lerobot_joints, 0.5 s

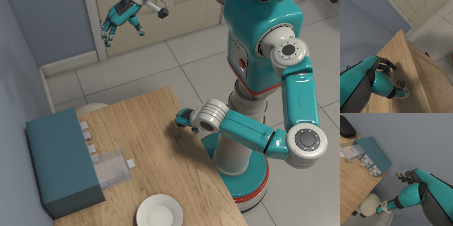R joints 128 3 -73 57 -105 101 -128, 415 14 297, 0 0 -100, 100 0 0, 63, tips 10 -8 81, 14 69 82, 3 70 83, -8 70 80, -19 69 68. L joints 73 70 -74 126 89 -53 -17, 302 123 28, 0 0 -100, -38 93 0, 16, tips 10 -12 72, 11 -47 73, 4 -29 49, -7 -26 44, -14 -26 39. Torso joints 259. Camera 555 582 842, -23 -52 -82, -92 40 0
{"right_j1.pos": 128.3, "right_j2.pos": 3.0, "right_j3.pos": -72.6, "right_j4.pos": 57.0, "right_j5.pos": -105.1, "right_j6.pos": 100.6, "right_j7.pos": -128.5, "right_grip.pos": 100, "right_thumb_x.pos": 9.8, "right_thumb_y.pos": -7.6, "right_thumb_z.pos": 81.3, "right_index_x.pos": 13.9, "right_index_y.pos": 69.4, "right_index_z.pos": 82.1, "right_middle_x.pos": 2.6, "right_middle_y.pos": 69.8, "right_middle_z.pos": 82.7, "right_ring_x.pos": -8.3, "right_ring_y.pos": 70.1, "right_ring_z.pos": 80.3, "right_little_x.pos": -18.6, "right_little_y.pos": 68.6, "right_little_z.pos": 67.6, "left_j1.pos": 73.2, "left_j2.pos": 70.3, "left_j3.pos": -73.6, "left_j4.pos": 126.0, "left_j5.pos": 89.2, "left_j6.pos": -53.5, "left_j7.pos": -16.6, "left_grip.pos": 25, "left_thumb_x.pos": 10.5, "left_thumb_y.pos": -12.2, "left_thumb_z.pos": 72.3, "left_index_x.pos": 10.8, "left_index_y.pos": -46.8, "left_index_z.pos": 72.9, "left_middle_x.pos": 3.8, "left_middle_y.pos": -28.6, "left_middle_z.pos": 49.2, "left_ring_x.pos": -6.9, "left_ring_y.pos": -26.3, "left_ring_z.pos": 43.6, "left_little_x.pos": -13.7, "left_little_y.pos": -25.7, "left_little_z.pos": 39.4, "t1.pos": 258.8}

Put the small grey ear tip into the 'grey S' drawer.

{"right_j1.pos": 128.2, "right_j2.pos": 3.0, "right_j3.pos": -72.6, "right_j4.pos": 57.0, "right_j5.pos": -105.1, "right_j6.pos": 100.5, "right_j7.pos": -128.4, "right_grip.pos": 100, "right_thumb_x.pos": 9.8, "right_thumb_y.pos": -7.6, "right_thumb_z.pos": 81.3, "right_index_x.pos": 13.9, "right_index_y.pos": 69.4, "right_index_z.pos": 82.1, "right_middle_x.pos": 2.6, "right_middle_y.pos": 69.8, "right_middle_z.pos": 82.7, "right_ring_x.pos": -8.3, "right_ring_y.pos": 70.0, "right_ring_z.pos": 80.3, "right_little_x.pos": -18.6, "right_little_y.pos": 68.6, "right_little_z.pos": 67.6, "left_j1.pos": 75.0, "left_j2.pos": 71.0, "left_j3.pos": -76.6, "left_j4.pos": 131.3, "left_j5.pos": 69.5, "left_j6.pos": -52.5, "left_j7.pos": 15.8, "left_grip.pos": 19, "left_thumb_x.pos": 10.5, "left_thumb_y.pos": -14.9, "left_thumb_z.pos": 71.7, "left_index_x.pos": 11.0, "left_index_y.pos": -46.2, "left_index_z.pos": 72.4, "left_middle_x.pos": 4.7, "left_middle_y.pos": -28.6, "left_middle_z.pos": 48.8, "left_ring_x.pos": -7.1, "left_ring_y.pos": -26.3, "left_ring_z.pos": 43.2, "left_little_x.pos": -13.7, "left_little_y.pos": -25.7, "left_little_z.pos": 38.5, "t1.pos": 258.9}
